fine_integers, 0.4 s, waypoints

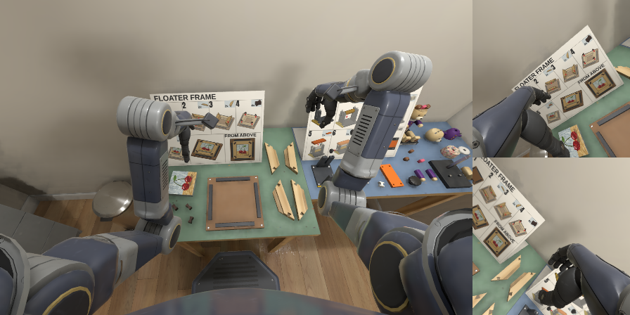R 507 -267 301, 0 0 -100, 96 27 0, 53, tips 15 12 124, 21 81 126, 4 81 125, -12 81 122, -28 84 110. L 448 120 275, 0 0 -100, -100 0 0, 96, tips 15 12 123, 21 -106 124, 4 -106 125, -13 -107 122, -28 -104 102. Base. Camera 104 -4 710, 54 -3 -84, -5 -100 0
50744,-26693,30136,-19023,-24999,37,5346,1506,1237,12445,2098,8053,12562,402,8112,12538,-1246,8123,12171,-2756,8384,10958,44793,12005,27534,22206,-22209,-34,9600,1501,1199,12308,2112,-10567,12423,401,-10621,12530,-1257,-10690,12154,-2817,-10437,10223,0,0,0

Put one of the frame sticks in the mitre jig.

46422,-24590,27177,-15528,-27275,-67,3838,1527,2465,12319,2100,7266,12446,401,7587,12420,-1246,7723,12171,-2756,7884,10958,44802,11993,27536,22215,-22216,-17,9600,1501,1199,12308,2112,-10567,12423,401,-10621,12530,-1257,-10690,12154,-2817,-10437,10223,-23,15,1
